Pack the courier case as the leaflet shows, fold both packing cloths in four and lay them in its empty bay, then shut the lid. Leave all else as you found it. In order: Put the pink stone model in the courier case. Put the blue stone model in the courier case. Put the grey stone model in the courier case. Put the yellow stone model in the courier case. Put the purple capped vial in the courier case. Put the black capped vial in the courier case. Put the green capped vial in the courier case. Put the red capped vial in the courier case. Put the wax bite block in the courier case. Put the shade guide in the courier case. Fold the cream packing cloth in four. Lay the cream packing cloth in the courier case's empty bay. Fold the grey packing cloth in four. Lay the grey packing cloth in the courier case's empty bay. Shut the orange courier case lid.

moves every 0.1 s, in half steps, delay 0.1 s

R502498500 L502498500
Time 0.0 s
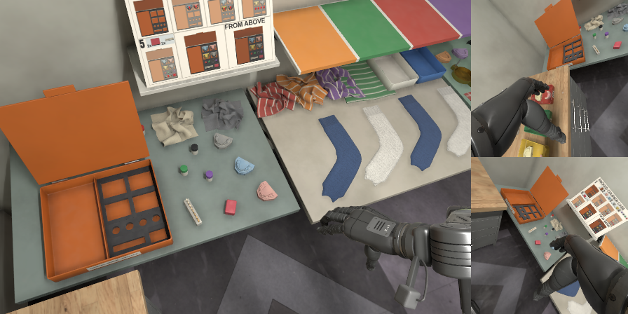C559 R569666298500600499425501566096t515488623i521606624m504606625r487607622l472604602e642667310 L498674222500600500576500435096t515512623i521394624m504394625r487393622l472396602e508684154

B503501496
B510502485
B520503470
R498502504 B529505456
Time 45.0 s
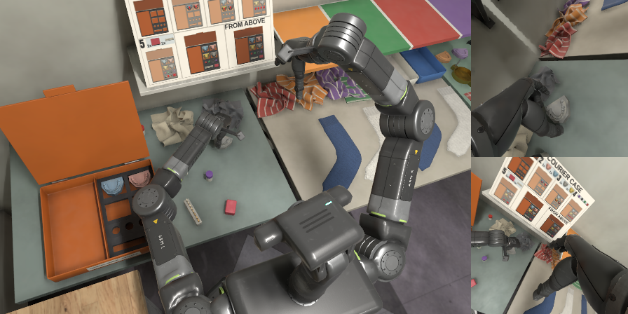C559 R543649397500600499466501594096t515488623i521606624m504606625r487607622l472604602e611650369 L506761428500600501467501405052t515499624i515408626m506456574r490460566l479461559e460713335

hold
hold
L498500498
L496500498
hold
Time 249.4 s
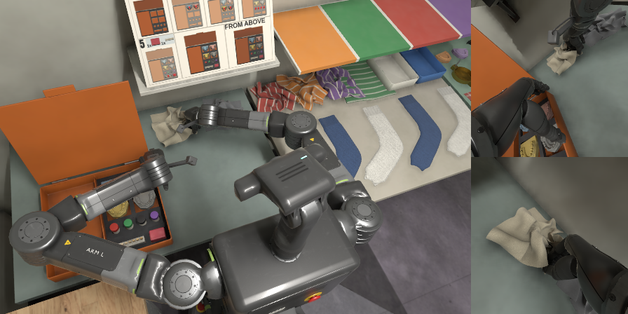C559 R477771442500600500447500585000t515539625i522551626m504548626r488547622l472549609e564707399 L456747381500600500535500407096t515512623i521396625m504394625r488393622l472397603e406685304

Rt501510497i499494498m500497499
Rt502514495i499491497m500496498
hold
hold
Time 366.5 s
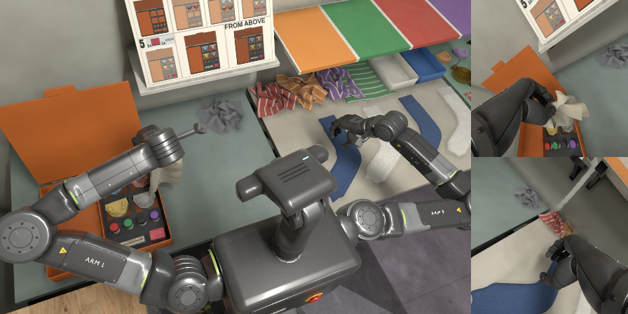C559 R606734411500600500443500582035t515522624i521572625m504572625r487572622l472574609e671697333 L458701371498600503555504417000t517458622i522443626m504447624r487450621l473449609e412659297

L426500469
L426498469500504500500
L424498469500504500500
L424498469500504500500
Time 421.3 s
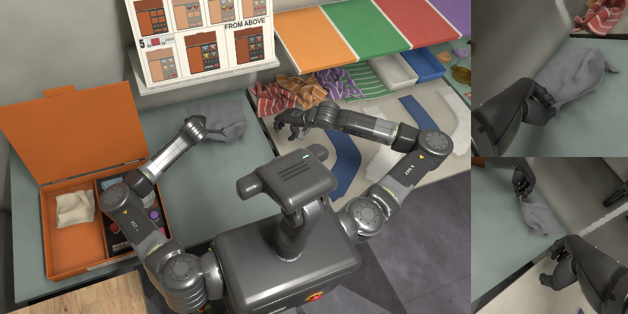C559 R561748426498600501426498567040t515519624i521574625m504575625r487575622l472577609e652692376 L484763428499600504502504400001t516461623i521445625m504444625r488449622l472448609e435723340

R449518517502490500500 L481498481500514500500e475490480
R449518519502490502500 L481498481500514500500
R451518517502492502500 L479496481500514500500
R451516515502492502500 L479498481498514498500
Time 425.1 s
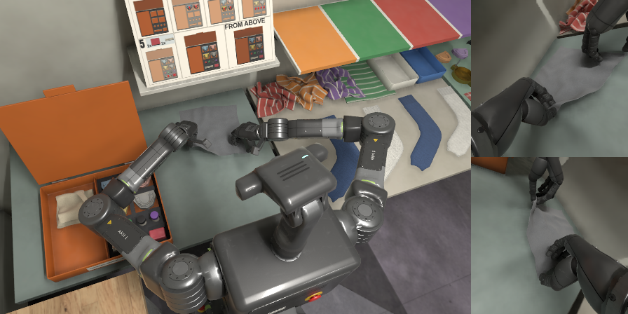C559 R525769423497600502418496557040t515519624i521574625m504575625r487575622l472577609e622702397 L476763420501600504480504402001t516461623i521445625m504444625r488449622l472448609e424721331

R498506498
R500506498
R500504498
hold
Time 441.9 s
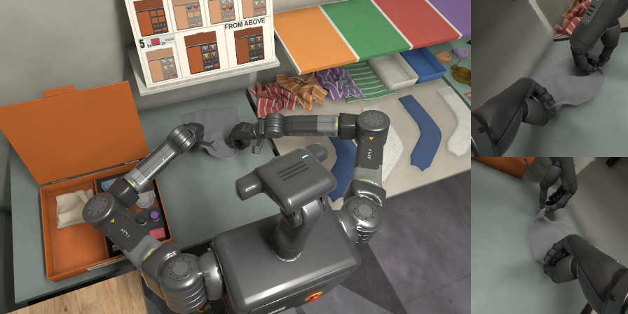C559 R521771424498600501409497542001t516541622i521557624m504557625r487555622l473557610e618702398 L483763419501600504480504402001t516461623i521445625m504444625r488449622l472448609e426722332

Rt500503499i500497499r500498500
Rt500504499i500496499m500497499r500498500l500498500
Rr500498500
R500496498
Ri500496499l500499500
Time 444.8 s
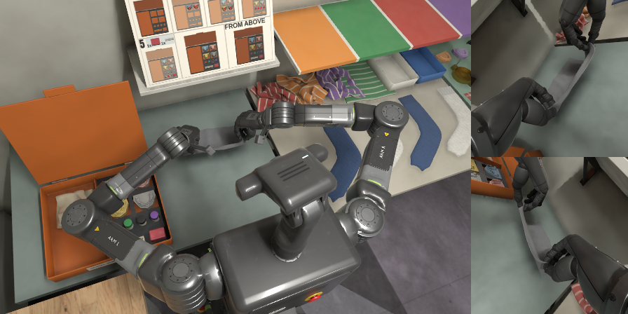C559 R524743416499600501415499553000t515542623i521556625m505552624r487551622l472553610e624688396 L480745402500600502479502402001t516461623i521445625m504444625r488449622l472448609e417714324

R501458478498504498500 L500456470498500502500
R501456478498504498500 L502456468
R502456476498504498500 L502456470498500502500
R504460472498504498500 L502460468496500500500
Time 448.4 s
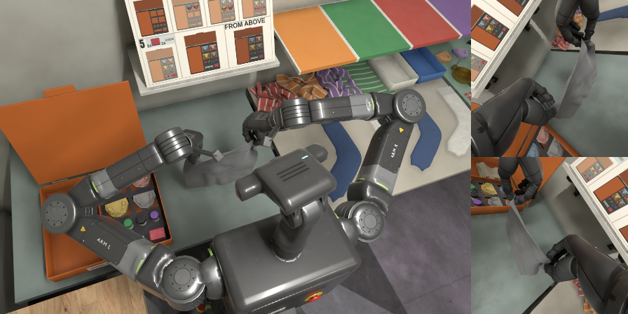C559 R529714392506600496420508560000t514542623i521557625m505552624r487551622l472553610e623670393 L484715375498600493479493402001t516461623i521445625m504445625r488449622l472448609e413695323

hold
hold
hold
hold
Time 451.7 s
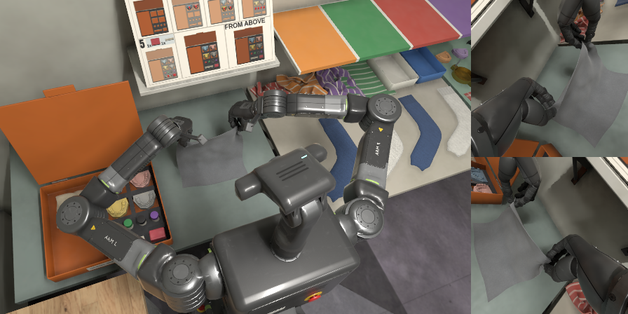C559 R518737421501600499420501560000t514542623i521556625m505552624r487551622l472553610e616684399 L473737405499600499479499402001t516461623i521445625m504445625r488449622l472448609e416710325

R502530500 L498528500
R502528500 L500530498
R502516500 L500516500
hold
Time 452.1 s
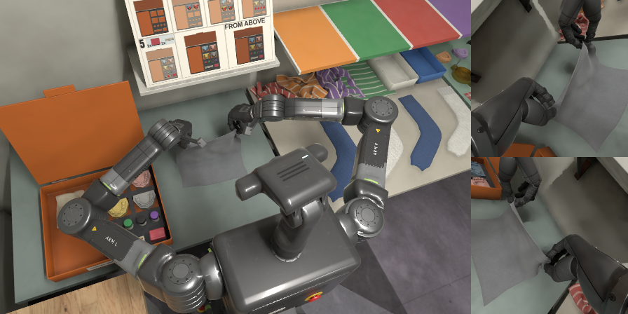C559 R518743422500600499420501560000t514542623i521556625m505552624r487551622l472553610e616687399 L473744406499600500479499402001t516461623i521445625m504445625r488449622l472448609e417712324

L502498498
hold
hold
hold
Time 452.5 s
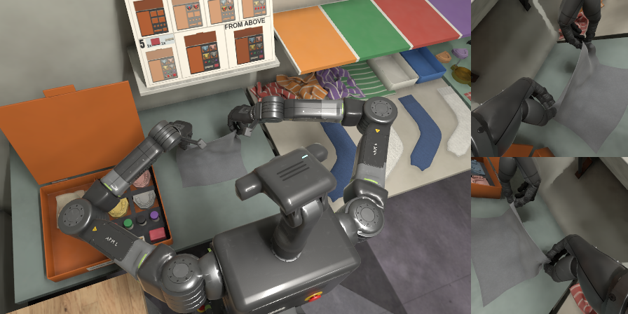C559 R518744422500600499420501560000t514542623i521556625m505552624r487551622l472553610e616688399 L473745406499600500479500402001t516461623i521445625m504445625r488449622l472448609e417712324

R501510492 L498508496500502500500
R501522486500498500500 L499520492500504500500
R501528482500496500500 L497526490500504500500
R503524482500496500500 L499524492500504500500
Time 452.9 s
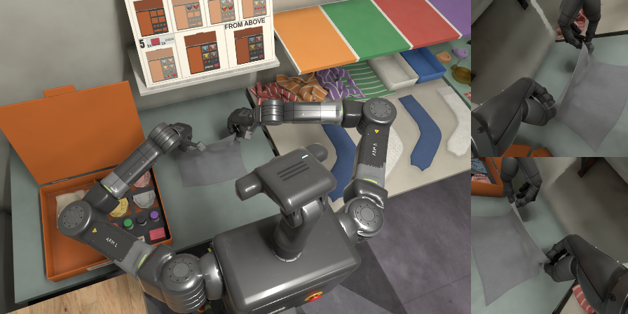C559 R518747421500600499419500559000t514542623i521556625m505552624r487551622l472553610e616689400 L473748405499600500477499403001t516461623i521445625m504445625r488449622l472448609e416713323

R503524480500496500500 L499524492500506500500
R503522480500496500500 L499524490500506500500
R504518476 L501520484500506500500
R504514472500496500500 L503516480500506500500
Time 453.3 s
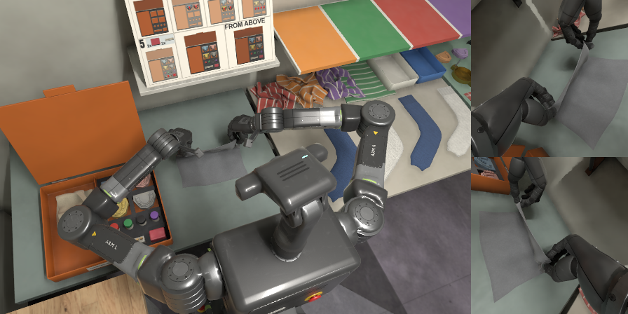C559 R519753417500600499418501557000t514542623i521557625m505552624r487551622l472553610e617692399 L473753403499600499473499404001t517461623i521445625m504445625r488449622l472448609e416716321

R506514470 L506514476500506500500
R506516468500496500500 L506514474500506500500
R506516470 L504512476500508500500
R506514470500496500500 L504512476500508500500
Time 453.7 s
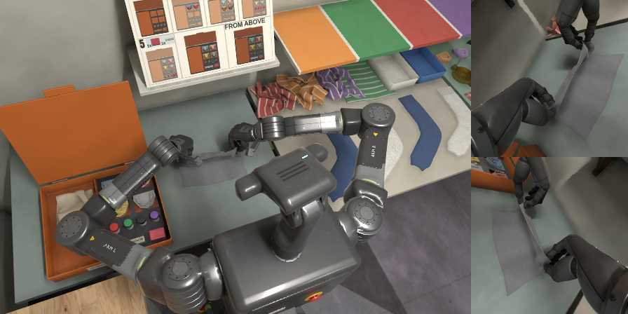C559 R520756411500600499416501555000t514542623i521557625m505552624r487551622l472553610e618694399 L473757399499600500469499405001t517461623i521445625m504445625r488449622l472448609e415717317

R508514470 L506514476500506500500
R508514472500496500500 L506514476500506500500
R508512472e504502498 L505512478500506500500
R506512474500498500500 L503512478500506500500
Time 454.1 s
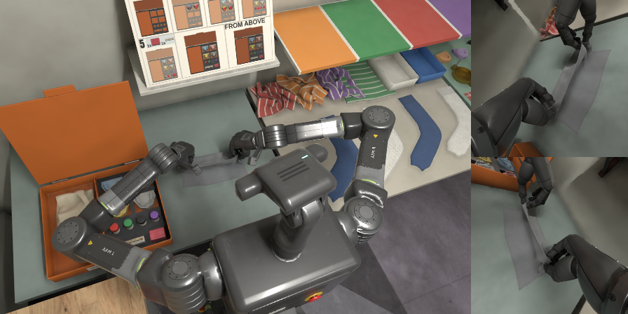C559 R521759405500600499415500553000t514542623i521557625m505552624r487551622l472553610e619696398 L475760394499600500464499407001t517461623i521445625m504445625r488449622l472448609e413719313

R504512474500498500500 L503512480500506500500
R506512474500498500500 L503512480500504500500
R506512476500496500500 L505514478500504500500
R508512476 L506514476500504500500
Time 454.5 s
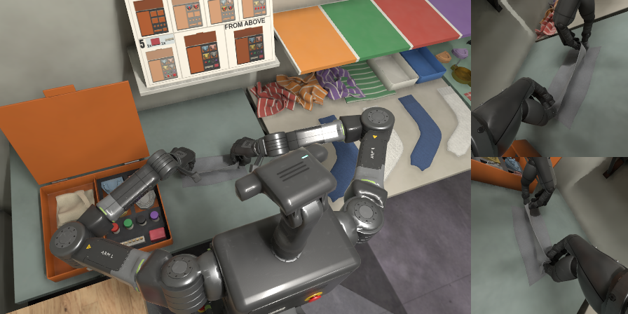C559 R522762400500600499414500552000t514542623i521557625m505552624r487551622l472553610e620698398 L475763390499600500461499408001t517461623i521445625m504445625r488449622l472448609e412719310

R508512474500498500500 L505512478500506500500
R506510476500498500500 L505512480
R505506484
L502500496500502500500
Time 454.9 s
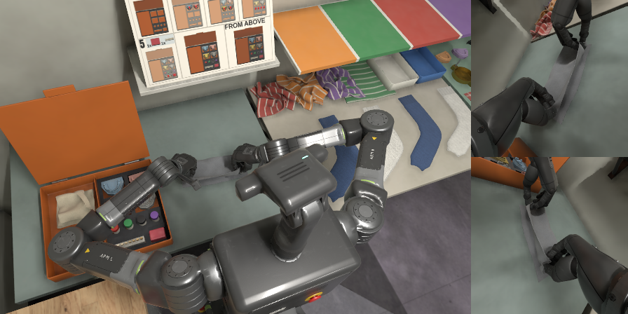C559 R523765395500600499413500550000t514542623i521557625m505552624r487551622l472553610e620700398 L476766386499600500458499409001t517461623i521445625m504445625r488449622l472448609e412721307

hold
L500498498
L500498498
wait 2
R497492508 L500492506
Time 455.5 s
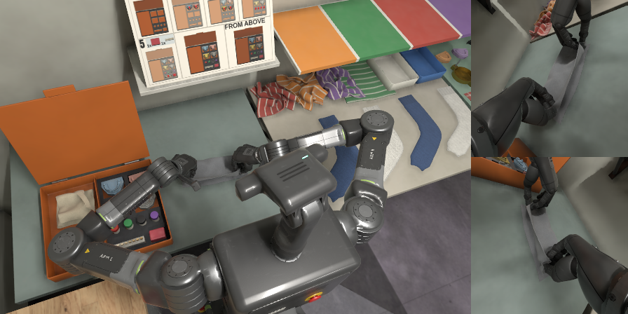C559 R523765395500600499413501550000t514542623i521557625m505552624r487551622l472553610e620700398 L476766386499600500457499410001t517461623i521445625m504445625r488449622l472448609e412721307

R495486516502500502500 L497486514502500498500
R495484520 L495484518504500498500
R497486520502500502500 L497484518
R495484522502500502500 L497484520502500500500
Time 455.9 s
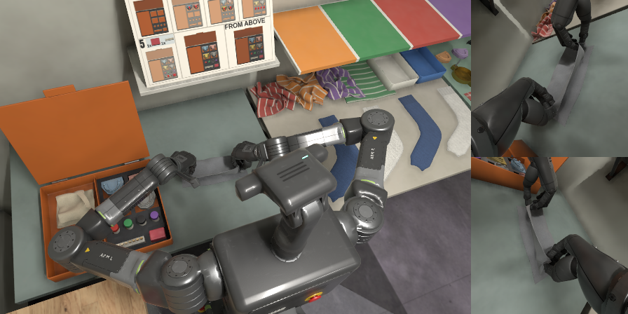C559 R522763398499600500413499550000t514542623i521557625m505552624r487551622l472553610e620699398 L476764388500600501457501410001t517461623i521445625m504445625r488449622l472448609e412720308

R495484522 L495484520502500498500
R495486520502500502500 L497492514504500498500
R495492518502500504500 L497500508504500498500
R497502510502500504500 L500510504504500498500e498500498
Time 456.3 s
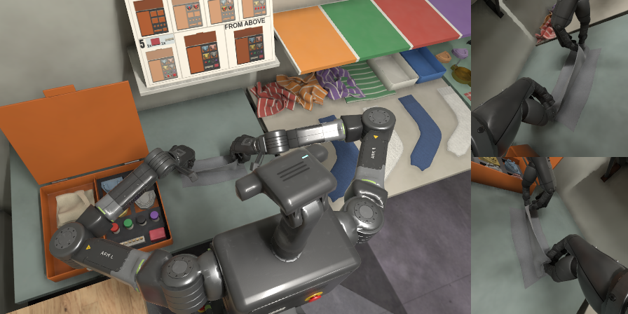C559 R521761403498600501413498550000t514542623i521557625m505552624r487551622l472553610e620697398 L475762393501600503457503410001t517461623i521445625m504445625r488449622l472448609e412720310

R502512502502500504500 L500514500504500498500
R502520498504500504500 L500516498504500498500
R502520496504500504500 L500516496504500498500
R502520496502500504500 L500514494504500498500
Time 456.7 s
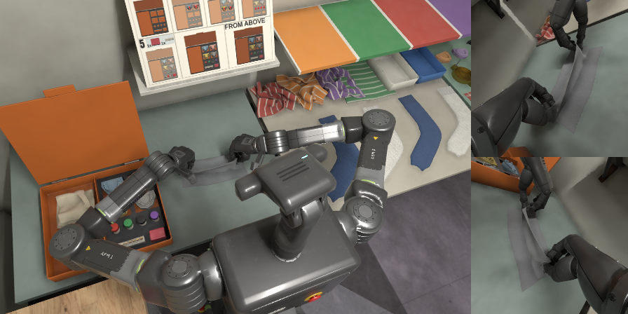C559 R520763404495600503413494550000t514542623i521557625m505552624r487551622l472553610e621700398 L475765393503600505457506410001t517461623i521445625m504445625r488449622l472448609e412720309

R502518494502500504500 L503512490504500498500
R503512490 L505508488504500498500
R505506482502500504500 L507504484
R505502480504500504500 L505504482502500498500
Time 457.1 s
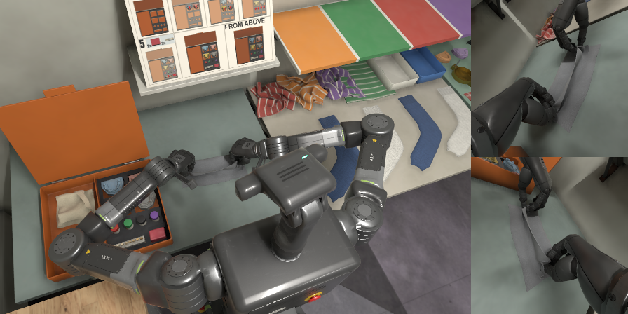C559 R521767403493600504414492550000t514542623i521557625m505552624r487551622l472553610e622703397 L475768392504600508457509410001t517461623i521445625m504445625r488449622l472448609e412722306

R505502478 L505502482504500498500
R507504480502500502500 L507502482
R507504482502500504500 L507504482502500500500
R507504482e510506495 L507504482502500498500
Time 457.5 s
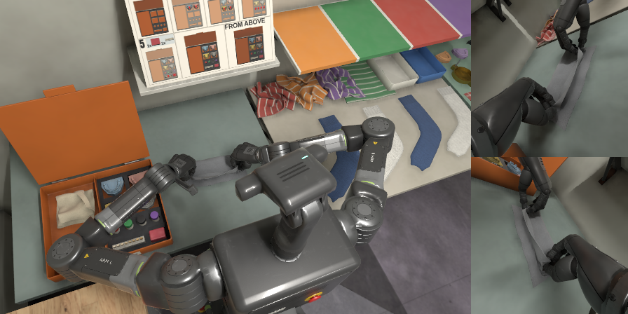C559 R522768399490599506414489550000t514542623i521557625m505552624r487551622l472553610e624706396 L476769389505599510457511410001t517461623i521445625m504445625r488449622l472448609e411723303

R507502480502500502500e506502496 L505502482504500498500
L503500488
hold
hold
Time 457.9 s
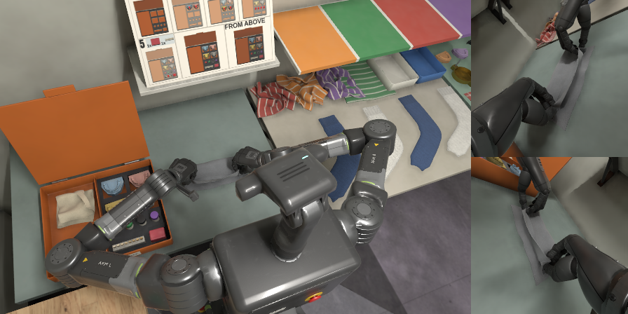C559 R523769396488599507414487550000t514542623i521557625m505552624r487551622l472553610e625707395 L477770386506599513457514411001t517461623i521445625m504445625r488449622l472448609e411723300

hold
L502498498
R502498496t501503499i500497499m499502501r500502500l500501500 L502498496t499496499i499504499m500500499r500498500l500498500
R505500492t501493501i500504500m499509502r500509501l498509501 L501498492498500500500t499505500i500495500m500493500r499490501l499491501
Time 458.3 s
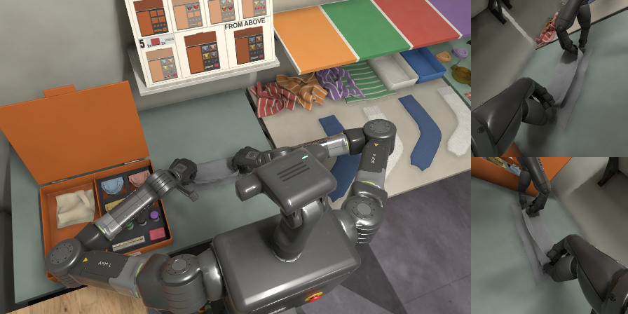C559 R523769396489599507414487550000t514542623i521557625m505552624r487551622l472553610e625707395 L477770386506599512457514411001t517461623i521445625m504445625r488449622l472448609e411723300

R507500490t501483502i500513501m500516502r500518501l499516500 L499500490t498514501i500486500m500486501r500483500l499483501
R507500490498500498500t500480502i500515501m500518501r500520500l500516500 L499498490498500502500t499518501i500483500m500485501r500480500l500481500
R507500490i500512500m500512500r500513499l501511499 L501498488m500489501r500487499
R505498492r500507499l501508499 L501496488r500493500l501492499
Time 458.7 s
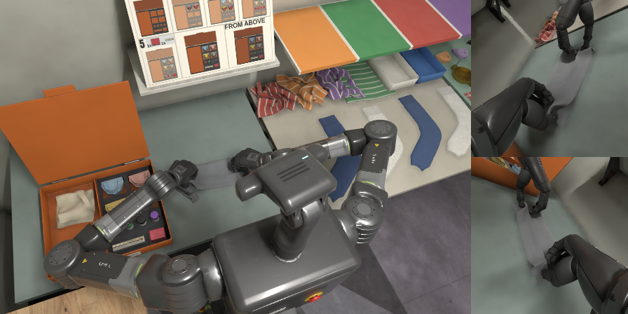C559 R524769395489599506414488550028t515526625i521569626m504569626r487569622l471568610e626707394 L477770384505599511457512410028t515474624i521431625m504431625r488431622l472430610e411723299

R507498492500500498500l501505499 L501498488498500502500r500498500
R509498493498500498500 L501498490
R509498491 L501498490
R507498490 L501498490498500500500
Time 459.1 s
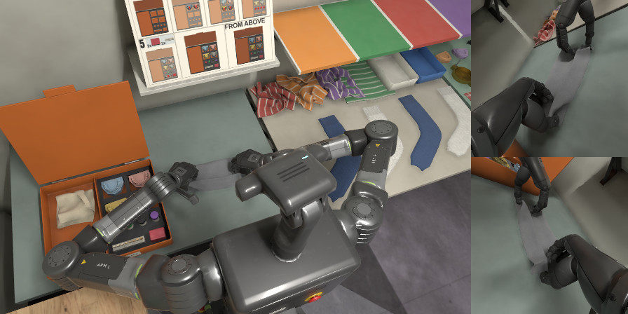C559 R525769393490599505414489550035t515522625i521572625m504572625r487573622l472574609e627707394 L477770382504599510457511410036t515479624i521428625m504428626r487427622l472425609e410723298

R505498492500500498500 L501498490
hold
hold
hold
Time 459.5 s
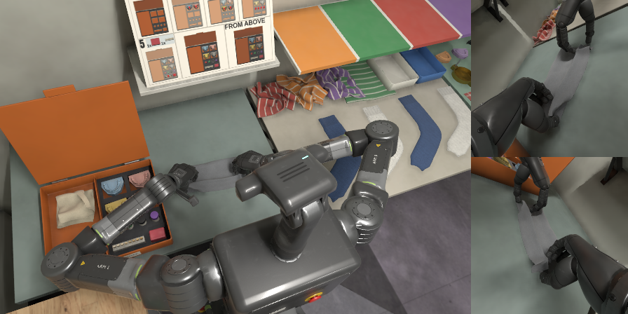C559 R526769392491599505414490550036t515522625i521572625m504572625r487573622l473574609e627707394 L477770380504599509457510410036t515479624i521428625m504428626r487427622l472425609e410722297

hold
R500488500t500495500i500504500m500505500r500504500l500505500 L500484500t500505500i500495500m500495500r500495500l500495500
R500480498i500505500r500505500 L500470498
R500476498 L500466498t500504500
R502476500 L500468498
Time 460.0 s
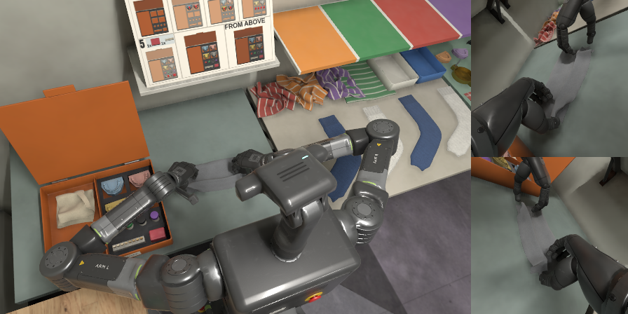C559 R526767392491599505414490550043t515518625i521576625m504576625r487577622l472579609e627706394 L477766380504599509457510410044t515483624i521423625m504423626r487423622l472421609e409721297

R502474500 L502476502500508502500
R504474500 L502484506500516502500
R512474501500498500500 L500490506498520500500
R522476503 L500492506498522500500
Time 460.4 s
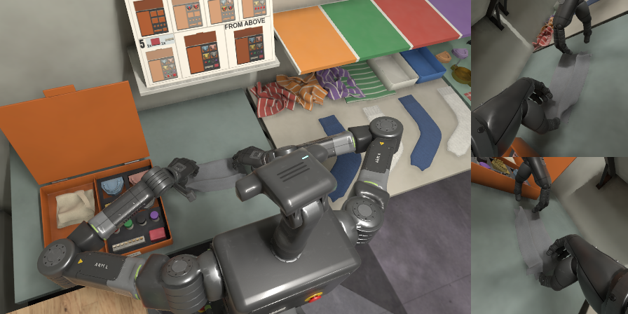C559 R527762392491599505414490549045t515517625i521577625m504577625r487578622l472579609e628703394 L477762381504600509451509414046t515483624i521423625m504423626r487423622l472420609e409719299

R528476506500498500500 L500492506500522502500
R532476508 L500492506500522502500
R532476508500498500500 L498492506500522502500
R530476506500496500500 L498494506498522502500
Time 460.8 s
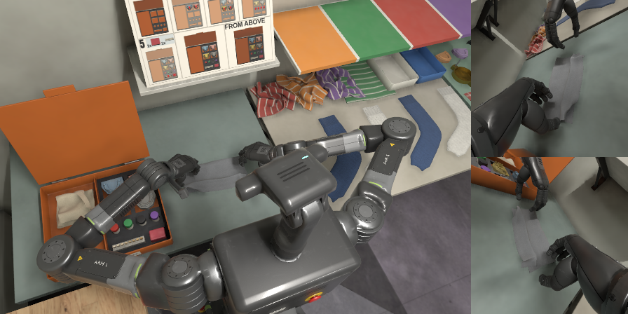C559 R532757394491599505413490548045t515517625i521577625m504577625r487578622l472579609e634699391 L476761382504600507437508423046t515483624i521423625m504423626r487423622l472420609e409717301

R528476506 L498494506498522500500
R530476508500498500500 L500494504498522500500
R530476508500496500500 L498492504500520502500
R530476508 L498492506500520502500
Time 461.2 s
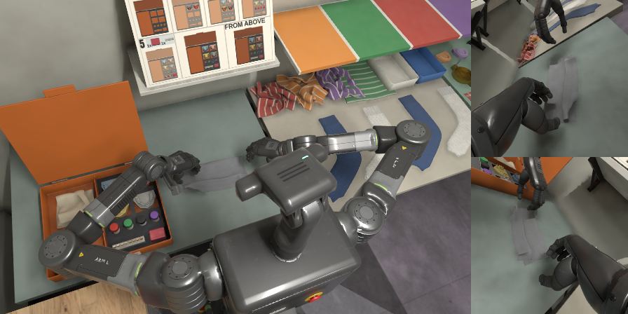C559 R539752396491599505412490546045t515517625i521577625m504577625r487578622l472579609e641695386 L476760384505600505425507434046t515483624i521423625m504423626r487423622l472420609e409716304

R530476506500498500500 L497492508500522502500
R530476506500498500500 L500494506498522500500
R530478506 L498494506498522500500
R528478506500496500500 L498494506500522502500
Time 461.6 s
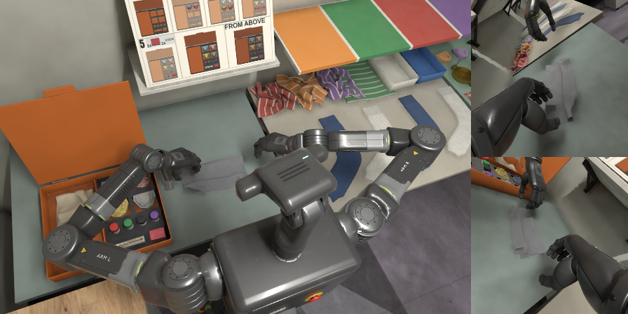C559 R545747398491599505411490545045t515517625i521577625m504577625r487578622l472579609e648693380 L475759385505600503416506447046t515483624i521423625m504423626r487423622l472420609e410716307

R528476506 L498492506500522502500e505492522
R530476508500498500500 L500492506498522502500
R532478506498498500500 L498494506498520502500
R530478506 L498494504500520502500
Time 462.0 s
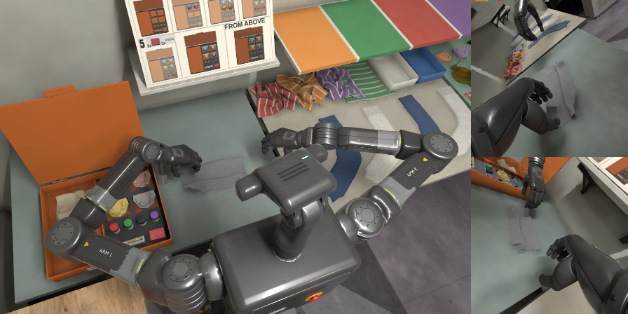C559 R551743399491599505410490543045t515517625i521577625m504577625r487578622l472579609e654692374 L475757387504600502408504461046t515483624i521423625m504423626r487423622l472420609e412715312

R518486503500498500500 L498494502500512500500
L500496500500504500500
hold
hold
hold
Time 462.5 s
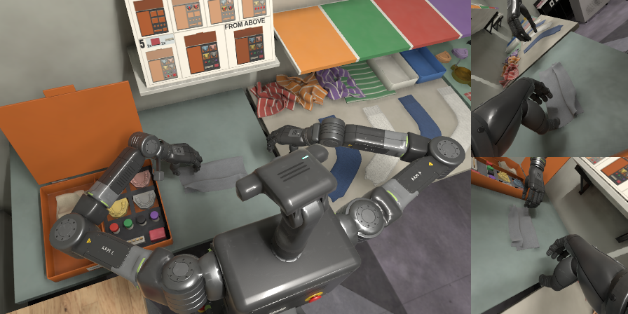C559 R554741400491599504410490542045t515517625i521577625m504577625r487578622l472579609e657691370 L475757387504600502405504468046t515483624i521423625m504423626r487423622l472420609e413715315

hold
L504512500500502500500
L510526503500504500500
L514532503500504500500
L514530503500504500500
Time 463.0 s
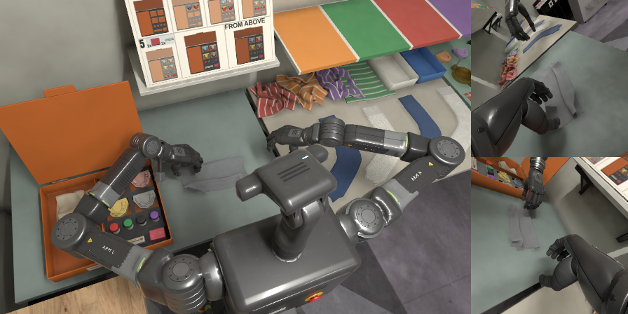C559 R554741400491599504410490542045t515517625i521577625m504577625r487578622l472579609e657691370 L476760388504600501405504469046t515483624i521423625m504423626r487423622l472420609e413717316

L514530503500504500500
L514530503500504500500
L508522501
L502514498
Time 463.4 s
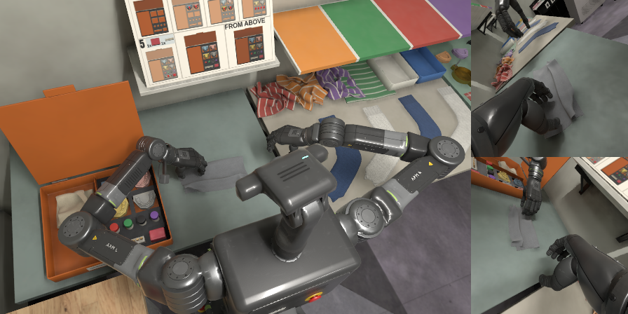C559 R554741400491599504410490542045t515517625i521577625m504577625r487578622l472579609e657691370 L479767389504600501404504472046t515483624i521423625m504423626r487423622l472420609e416720318

L500510498
L498510498500502500500
L498508498
L500508498
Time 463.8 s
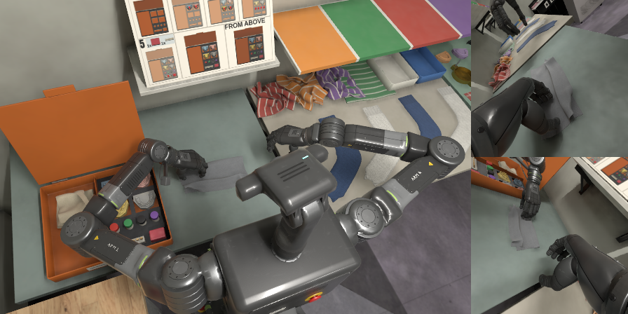C559 R554741400491599504410490542045t515517625i521577625m504577625r487578622l472579609e657691370 L479770389504600501404504473046t515483624i521423625m504423626r487423622l472420609e416721318

L500510498
L500508500
L500506500
hold
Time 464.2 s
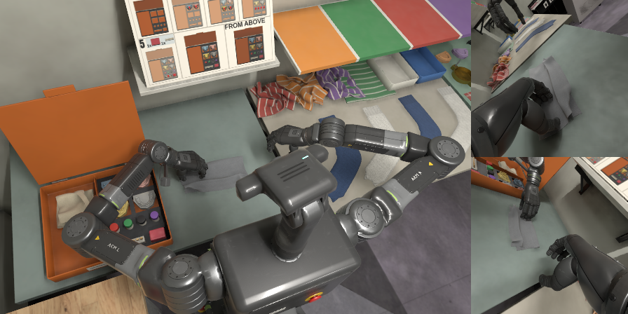C559 R554741400491599504410490542045t515517625i521577625m504577625r487578622l472579609e657691370 L479771389503600501404504473046t515484624i521423625m504423626r487423622l472420609e417722318

R498498500 L498506498
hold
Lt500496500i500503500m500503500r500503500l500502500
Lt500494500i500505500m500505500r500505500l500504500
Lm500506500r500505500l500504500
